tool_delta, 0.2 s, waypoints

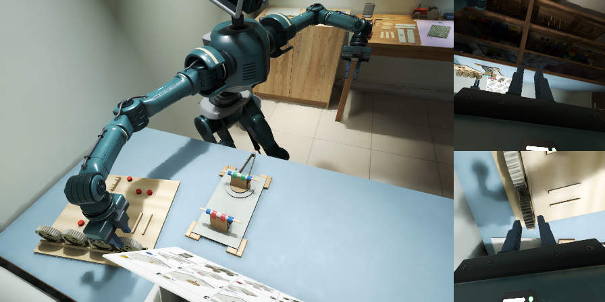R -334 612 332, 0 100 0, 19 0 98, 30. L 487 569 1012, -28 71 -65, 92 0 -39, 21. Base. Camera 712, -6 69 72, 100 9 0

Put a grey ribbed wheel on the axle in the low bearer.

R500500506500500500500 L500500500500500500500 B500500500
